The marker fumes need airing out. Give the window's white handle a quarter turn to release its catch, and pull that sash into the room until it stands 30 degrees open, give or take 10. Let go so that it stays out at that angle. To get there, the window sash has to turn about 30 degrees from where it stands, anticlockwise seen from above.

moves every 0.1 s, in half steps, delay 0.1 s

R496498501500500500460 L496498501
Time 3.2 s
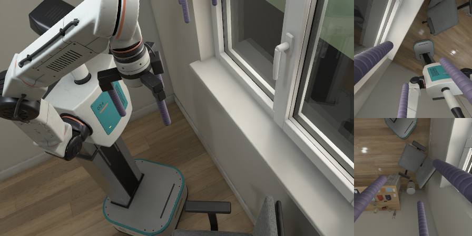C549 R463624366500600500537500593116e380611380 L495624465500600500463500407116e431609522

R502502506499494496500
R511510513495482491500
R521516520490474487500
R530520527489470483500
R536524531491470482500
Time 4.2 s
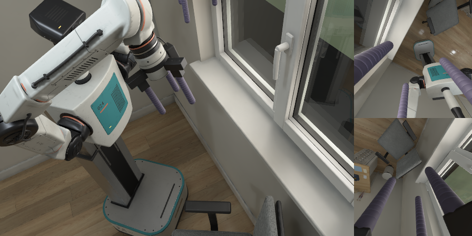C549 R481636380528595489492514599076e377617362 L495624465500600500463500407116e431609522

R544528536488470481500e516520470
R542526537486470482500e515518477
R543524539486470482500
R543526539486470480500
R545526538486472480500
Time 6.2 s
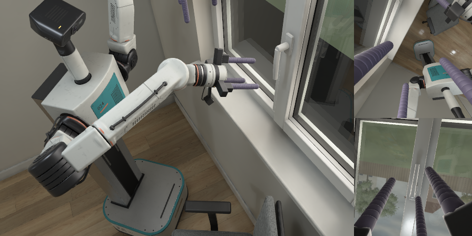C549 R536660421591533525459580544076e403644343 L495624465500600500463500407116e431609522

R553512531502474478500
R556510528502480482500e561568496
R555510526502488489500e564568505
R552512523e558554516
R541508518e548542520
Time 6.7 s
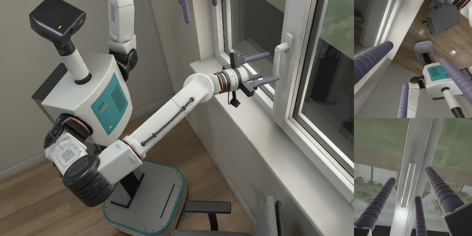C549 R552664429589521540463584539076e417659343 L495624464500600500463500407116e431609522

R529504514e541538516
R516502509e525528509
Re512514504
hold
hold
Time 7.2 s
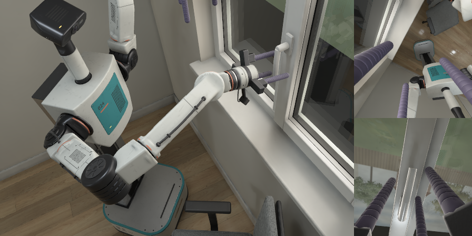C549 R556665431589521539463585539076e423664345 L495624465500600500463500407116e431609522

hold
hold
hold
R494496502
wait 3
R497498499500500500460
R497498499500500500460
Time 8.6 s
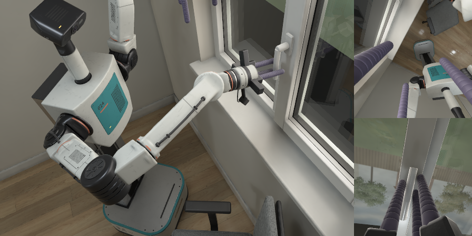C549 R556664430590521539463585539028e423664345 L495624464500600500463500407116e431609522

hold
R495498504497500499500
R499498496487500494500
R504498488477500490500
R508498476464500484500
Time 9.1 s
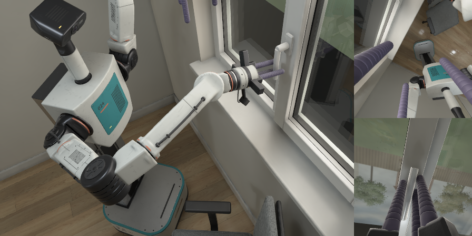C549 R556664430590521539464586537028e422664345 L495624465500600500463500407116e431609523

R514496464456500481500
R517494457453502480500
R518492452453504480500
R519486450453504480500
R518482452453504480500
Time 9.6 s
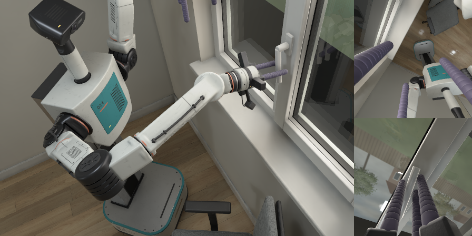C549 R558664426592520534477597506031e420658346 L495624465500600500463500407116e431609522

R517478455455504479500 L497498497
R517474457457504478500 L497498497
R516470457457504478500
R516466459456504476500
R514464460456504476500
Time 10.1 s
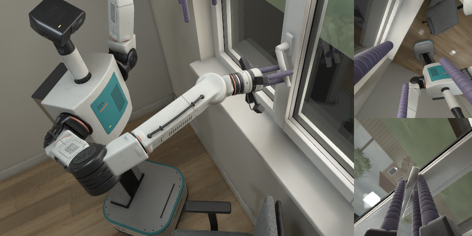C549 R561661419595517528491596473031e418653348 L495624465500600500463500407116e431609522

R513460463457504478500
R512458465457502478500
R511454468456502476500
R510452470458504476500
R509450475458502476500e497484514 L497500497
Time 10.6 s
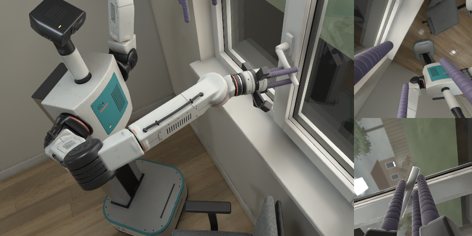C549 R563656414597511523505581442031e416649350 L495624465500600500463500407116e431609522

R506446478458502476500e497484514
R505446481458502476500e501490508
R505444485458502476500e503494507
R502442489458500476500
R502444493461500477500
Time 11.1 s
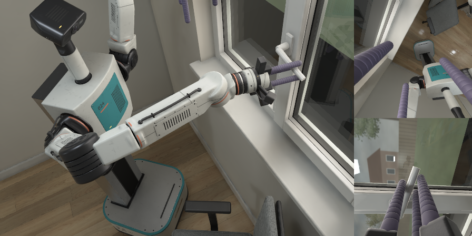C549 R565650411598505521514559420031e415645352 L495624465500600500463500407116e431609522

R500448496466500479500
R499456496479500485500
hold
hold
hold
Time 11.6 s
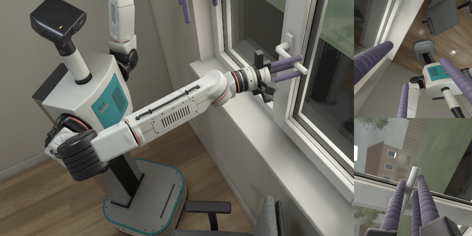C549 R565646410598501520518541411031e414643353 L495624465500600500463500407116e431609522

R492468495494498490500
R481468490495494491500
R465470482497488493500
R452474471502484495500
R441478463507482495500 L489494498
R436484456507480497500
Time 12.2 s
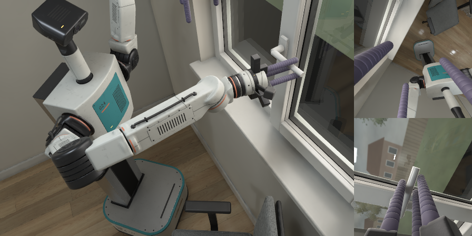C549 R559646407595501530526544414030e406647343 L496624465500600500463500407116e431609522

R437488454507480502500
R441492454505480502500
R448494456502480499500
R452494454499480498500 L499500503
R453494452499480498500
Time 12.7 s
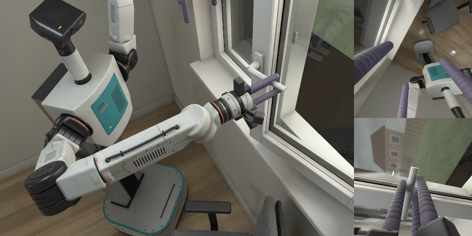C549 R543645394587501549542551425028e392649333 L495623464500600500463500407116e431609522

R455494451499480498500
R460494451499482496500e481522479
R465494456499484496500e488524481
R474494465497488499500e496516489
R482494477497492499500e500510494
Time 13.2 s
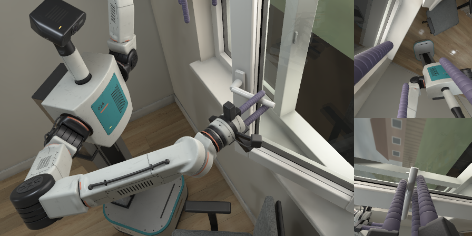C549 R532645381576500565556551435027e385653328 L495624464500600500463500407116e431609522

R492494490e502504499
hold
hold
hold
R498494501497502499536
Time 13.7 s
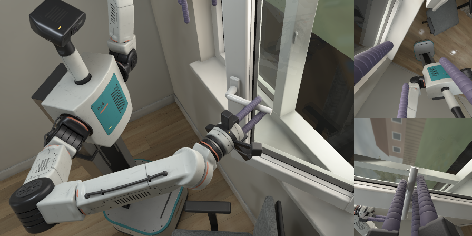C549 R530645379574500567558551436027e385654327 L495624464500600500463500407116e431609522

R496494500
R495494498
R490498495
R476498483499500498500
R461498470
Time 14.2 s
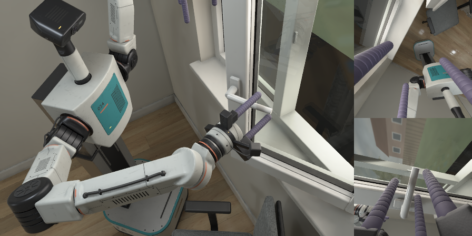C549 R529645377575500567557550435063e382654326 L495624464500600500463500407116e431609522

R445500457
R435498448
R437496449
R450498459
R472500479
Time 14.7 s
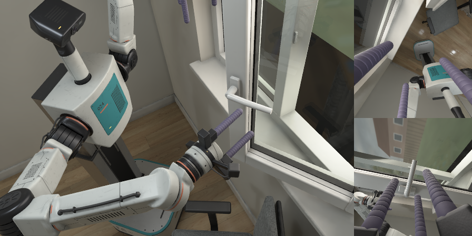C549 R514645364575500566558550435063e367658322 L494623464500600500463500407116e431609522

hold
hold
hold
hold
hold
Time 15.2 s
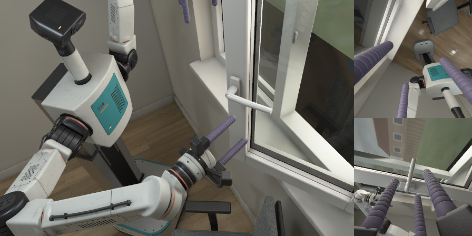C549 R512645362575500567558550435063e367659321 L495624464500600500463500407116e431609522

R494496502
hold
R498496505
hold
hold
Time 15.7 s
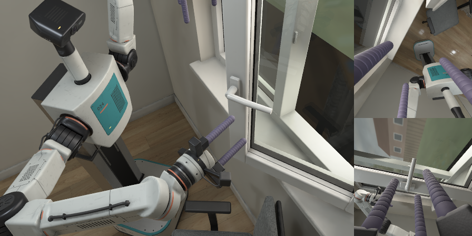C549 R511645362575500567558550435063e366659321 L495624464500600500463500407116e431609522

hold
hold
hold
hold
hold
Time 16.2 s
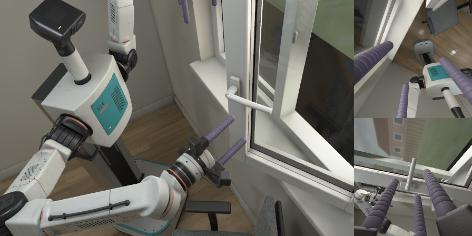C549 R511645362575500567558550435063e366659321 L495624464500600500463500407116e431609522

hold
hold
hold
hold
hold
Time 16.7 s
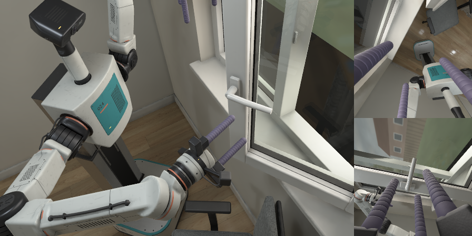C549 R511645362575500567558550435063e366659321 L495624464500600500463500407116e431609522

done
